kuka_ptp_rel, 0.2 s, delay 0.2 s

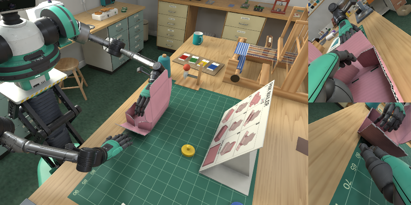R joints 58 21 -57 52 102 -73 -83, 543 -59 879, -2 19 -98, -10 98 19, 30, tips 55 104 74, 27 143 97, 4 154 102, -18 145 97, -40 123 85. L joints 43 46 -38 74 108 -75 -77, 511 219 932, 4 -28 -96, -13 95 -29, 96, tips 16 26 116, 21 -116 118, 4 -118 118, -12 -119 114, -27 -113 96. Torso joints 330. Base. Camera 949 -414 1615, -39 66 -64, 85 53 3

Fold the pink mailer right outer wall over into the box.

R: PTP_REL {A1 0.03, A2 -0.07, A3 -0.01, A4 -0.10, A5 -0.01, A6 -0.01, A7 -0.02}
R: GRIP(29.7)
L: PTP_REL {A1 -0.09, A2 -1.21, A3 -0.08, A4 0.27, A5 -0.21, A6 0.83, A7 0.56}
L: SET_thumb({thumb_x 0.4, thumb_y 0.9, thumb_z -1.6})
L: SET_middle({middle_x 0.0, middle_y -1.2, middle_z -1.3})
L: SET_ring({ring_x 0.0, ring_y -2.2, ring_z -1.8})
L: SET_little({little_x -0.6, little_y -1.6, little_z -3.0})
